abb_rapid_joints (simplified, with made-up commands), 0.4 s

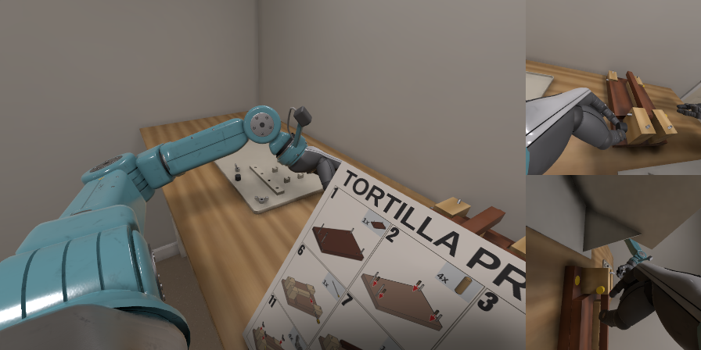R joints 73 19 -46 96 93 -62 -80, 543 59 119, 48 57 -66, -59 77 24, 17, tips 15 25 124, 15 69 125, 7 44 74. L joints 11 75 18 117 105 -61 55, 478 302 126, -4 -83 -56, -96 -13 26, 4, tips 16 -33 124, 16 -60 125, 7 -45 62. Torso joints 193. Base. Head 60 31. Camera 163 78 409, 43 74 -52, 87 -50 0
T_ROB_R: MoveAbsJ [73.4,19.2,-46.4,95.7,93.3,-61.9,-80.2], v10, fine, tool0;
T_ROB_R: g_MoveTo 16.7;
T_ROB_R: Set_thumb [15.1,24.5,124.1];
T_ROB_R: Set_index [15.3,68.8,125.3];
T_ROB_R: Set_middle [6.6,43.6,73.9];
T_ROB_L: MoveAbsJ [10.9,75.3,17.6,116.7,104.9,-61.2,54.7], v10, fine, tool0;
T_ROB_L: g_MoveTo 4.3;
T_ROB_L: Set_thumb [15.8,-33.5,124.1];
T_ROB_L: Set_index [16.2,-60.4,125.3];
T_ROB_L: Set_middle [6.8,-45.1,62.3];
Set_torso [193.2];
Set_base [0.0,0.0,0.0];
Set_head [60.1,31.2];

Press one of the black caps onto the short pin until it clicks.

T_ROB_R: MoveAbsJ [70.2,18.2,-48.4,96.0,90.6,-59.1,-81.5], v100, fine, tool0;
T_ROB_R: g_MoveTo 16.8;
T_ROB_R: Set_thumb [15.2,24.3,124.1];
T_ROB_R: Set_index [15.2,68.7,125.3];
T_ROB_L: MoveAbsJ [35.5,64.2,-9.1,104.8,106.9,-60.1,46.5], v300, fine, tool0;
T_ROB_L: g_MoveTo 0.0;
T_ROB_L: Set_thumb [17.4,-46.8,119.6];
T_ROB_L: Set_index [18.5,-46.1,120.4];
T_ROB_L: Set_middle [6.8,-45.1,62.2];
